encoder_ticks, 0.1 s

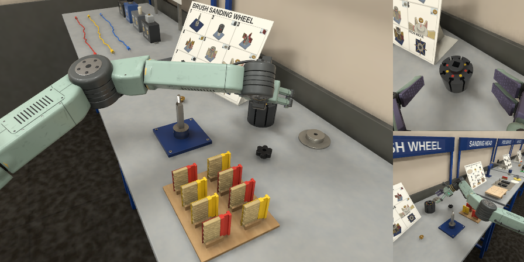R joints -32 104 95 69 128 84 -85, 988 101 968, 57 57 -60, 71 -71 0, 120. Torso joints 597. Base. Camera 500 -479 1396, 33 73 -60, 90 -43 -2
1689,3236,3126,2836,3500,3007,1082,120,597,0,0,2048

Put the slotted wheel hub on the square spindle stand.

1696,3204,3146,2790,3521,2962,1093,120,597,0,0,2048
